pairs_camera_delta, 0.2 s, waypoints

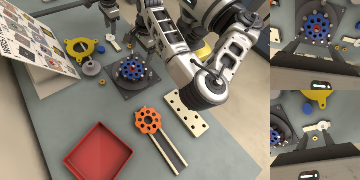R -124 -312 662, -8 45 89, -56 -76 33, 50. L 23 -157 569, -9 45 89, -56 -76 33, 99. Base. Camera 566, 8 -45 -89

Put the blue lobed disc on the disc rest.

R: rotation rx=+0.1 ry=+0.0 rz=+0.1 | L: position x=-1 y=+6 z=+12 rotation rx=+0.0 ry=+0.2 rz=+0.4 | base forward=+0 left=+0 turn_left=+0.0
